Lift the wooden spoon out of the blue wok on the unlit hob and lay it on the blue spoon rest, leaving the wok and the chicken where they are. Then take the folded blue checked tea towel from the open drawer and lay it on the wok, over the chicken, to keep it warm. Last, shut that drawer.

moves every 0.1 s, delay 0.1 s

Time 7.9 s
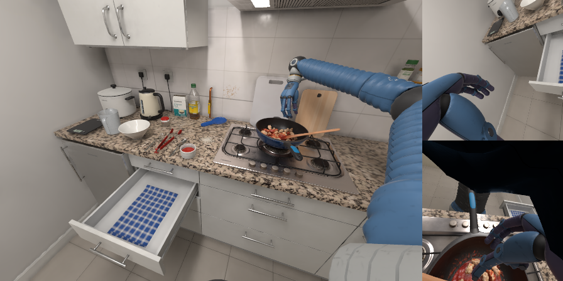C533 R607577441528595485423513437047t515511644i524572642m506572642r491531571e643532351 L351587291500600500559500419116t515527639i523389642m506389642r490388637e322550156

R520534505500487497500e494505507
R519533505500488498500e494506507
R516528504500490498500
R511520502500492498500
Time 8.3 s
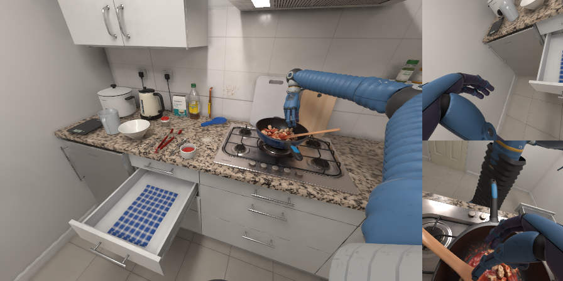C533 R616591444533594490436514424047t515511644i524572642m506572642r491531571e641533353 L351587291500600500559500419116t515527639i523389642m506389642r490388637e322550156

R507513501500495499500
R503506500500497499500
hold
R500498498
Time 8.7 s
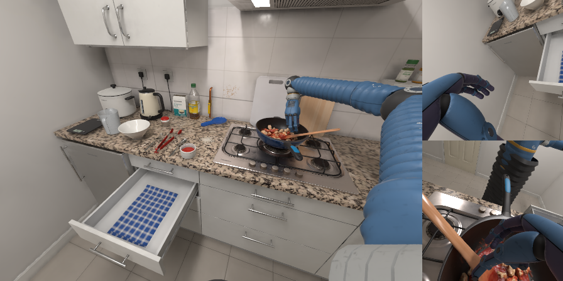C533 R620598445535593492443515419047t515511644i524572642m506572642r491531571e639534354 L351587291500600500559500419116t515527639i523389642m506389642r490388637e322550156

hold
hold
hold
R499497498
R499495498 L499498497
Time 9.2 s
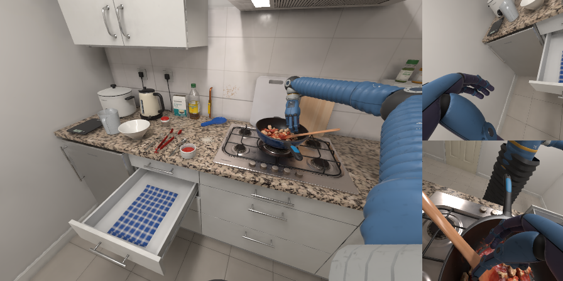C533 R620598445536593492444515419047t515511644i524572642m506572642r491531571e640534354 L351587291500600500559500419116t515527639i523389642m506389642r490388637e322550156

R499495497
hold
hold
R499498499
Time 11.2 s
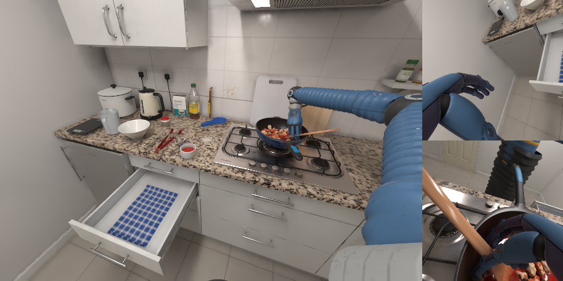C533 R625611442536593490441515421047t515511644i524572642m506572642r491531571e643539352 L351587291500600500559500419116t515527639i523389642m506389642r490388637e322550155

hold
hold
Ri500497500m500497500
Ri500495500m500495500
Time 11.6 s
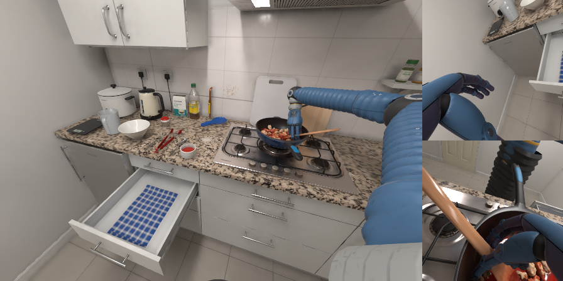C533 R625611442536593490441515421047t515511644i524572642m506572642r491531571e642539352 L351587291500600500559500419116t515527639i523389642m506389642r490388637e322550156

Ri500495500m500495500
Ri500495500m500495500
Ri500495500m500495500
Ri500495500m500495500
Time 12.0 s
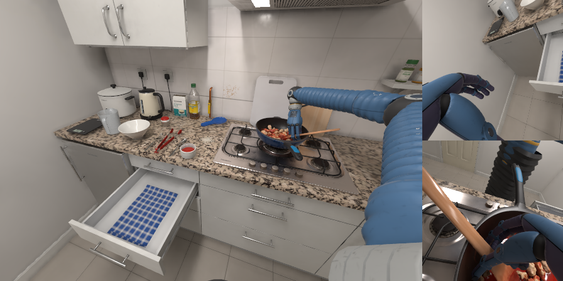C533 R625611442536593490441515421040t515511644i524565642m506566642r491531571e642539352 L351587291500600500559500419116t515527639i523389642m506389642r490388637e322550156

Ri500495500m500495500
Ri500495500m500495500
Ri500495500m500495500
Ri500495500m500495500
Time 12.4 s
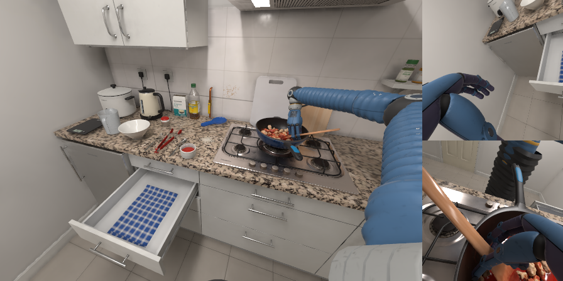C533 R625611442536593490441515421033t515511644i524558642m506558642r491531571e642539352 L351587291500600500559500419116t515527639i523389642m506389642r490388637e322550156

Ri500495500m500495500
Ri500495500m500495500
Ri500495500m500495500
Ri500495500m500495500
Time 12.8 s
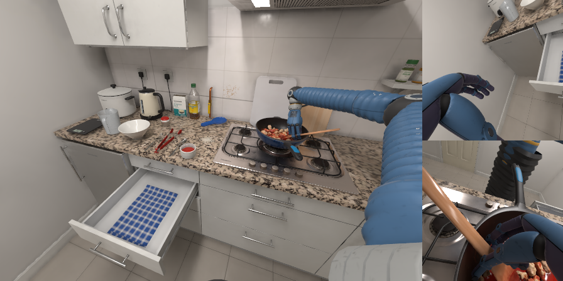C533 R625611442536593490441515421027t515511644i524552642m506552642r491531571e642539352 L351587291500600500559500419116t515527639i523389642m506389642r490388637e322550156

Ri500495500m500495500
Ri500495500m500495500
Rt500504501i499499499m500500499r500500499
Rt500507501i499500498m500500498r500501497
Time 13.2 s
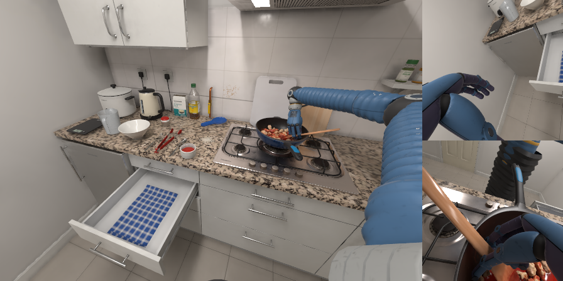C533 R625611442536593490441515421020t515511644i524546642m506546642r491531571e642539352 L351587291500600500559500419116t515527639i523389642m506389642r490388637e322550156

Rt500507501r500500496
Rt500506500i500498499m500498499r500500496
Rt500505500m500498500r500501496
Rt500506500i500496500m500497500r500501496
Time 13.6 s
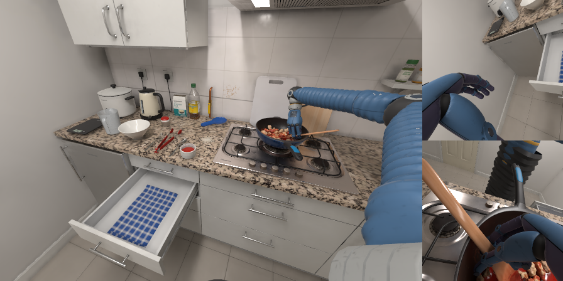C533 R625611442536593490441515421012t515518645i523546640m506546640r491531566e642539352 L351587291500600500559500419116t515527639i523389642m506389642r490388637e322550156

Rt500507501i499496500m500496500r500501497
Rt501507500i499495499m500495499r500501497
Rt501506500i499495499m500495499r500501497
Rt500505500m500496499r500501497
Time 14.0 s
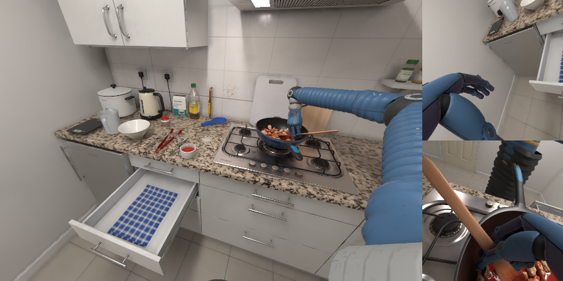C533 R625611442536593490441515421001t515525645i523541640m506541640r491533561e642539352 L351587291500600500559500419116t515527639i523389642m506389642r490388637e322550155

Rt500506500i499495499m500496499r500501498
Rt500506500m500496499r500502498
hold
Rt501507500
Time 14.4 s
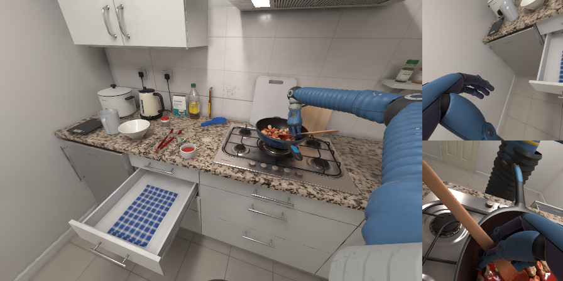C533 R625611442536593490441515421000t514527645i523540641m506539641r491535558e642539352 L351587291500600500559500419116t515527639i523389642m506389642r490388637e322550155

hold
Ri498495498
hold
hold
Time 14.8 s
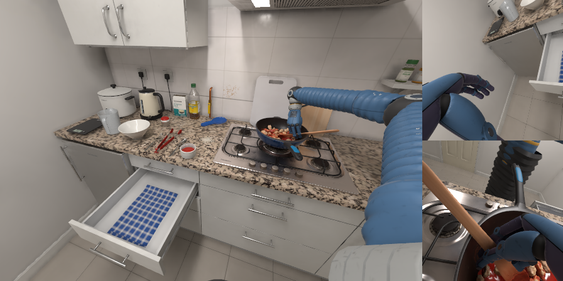C533 R625611442536593490441515421000t515527646i523540641m506539641r491536558e642539352 L351587291500600500559500419116t515527639i523389642m506389642r490388637e322550155

hold
R500494498
R500490498
R500484499500501500500
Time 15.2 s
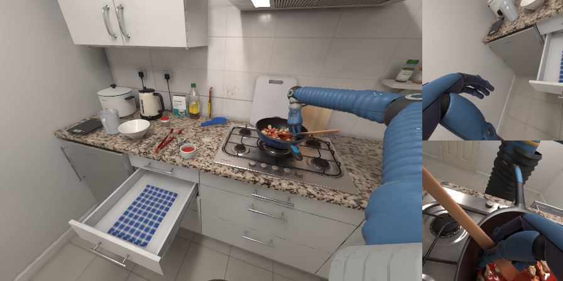C533 R625610442536593490441515421000t515527646i523540642m506539641r491536558e643539352 L351587291500600500559500419116t515527639i523389642m506389642r490388637e322550155

R499478499500502500500
R499470499500505501500
R499465499500509502500e499491500
R499463500500513503500e498490501
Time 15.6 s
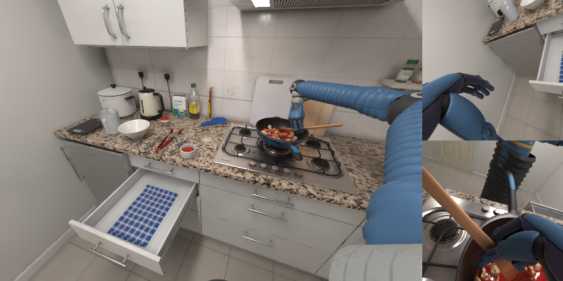C533 R625601442535593488436514424000t515527646i523540642m506539641r491536558e643537351 L351587290500600500559500419116t515527639i523389642m506389642r490388637e322550155

R498463501500516503500e498492501
R497466502499518503500e497494501
R496467503500518504500e498493501
R493471504501519504500
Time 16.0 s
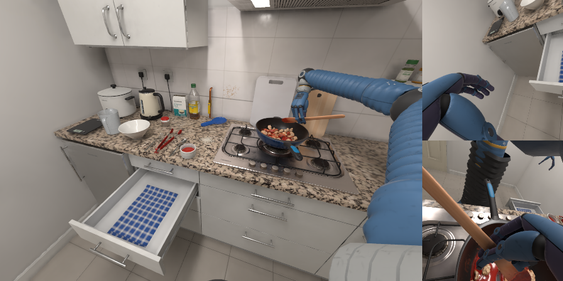C533 R624587443526594480420510442000t515527646i523540642m506539641r491536558e643534351 L351587291500600500559500419116t515527639i523389642m506389642r490388637e322550156

R489474505501519504500
R483479508501519504500t502506499m499497498
R478484511501519504500
R473489514502519503500
